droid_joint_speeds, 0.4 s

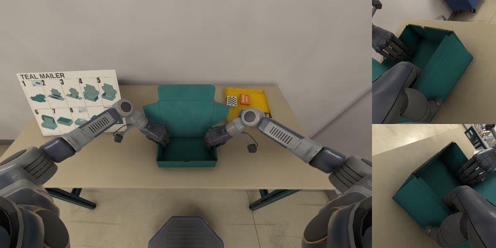R joints 53 61 -97 85 98 -61 -78, 449 -121 878, 12 6 -99, -17 98 4, 4, tips 14 34 124, 19 55 125, 3 53 124, -12 51 121, -27 50 109. L joints 45 61 -90 74 103 -71 -92, 469 121 878, 11 -10 -99, 36 93 -5, 3, tips 17 -41 122, 20 -61 126, 4 -56 124, -12 -55 122, -28 -57 109. Torso joints 636. Base. Head 0 52. Camera 109 0 1490, 61 0 -79, 0 -100 0

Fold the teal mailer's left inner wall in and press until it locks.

[0.00, 0.00, 0.00, 0.00, 0.00, 0.00, 0.00, 0.84, -0.002, -0.028, 0.006, 0.000, 0.027, 0.003, 0.000, 0.023, 0.003, 0.000, 0.026, 0.000, -0.001, 0.019, 0.000, -0.01, 0.00, 0.00, -0.01, 0.00, 0.00, 0.00, 1.00, 0.000, 0.000, 0.000, 0.000, 0.000, 0.000, 0.000, 0.000, 0.000, 0.000, 0.000, 0.000, 0.000, 0.000, 0.000, 0.000, 0.000, 0.000, 0.000, 0.00, 0.00]
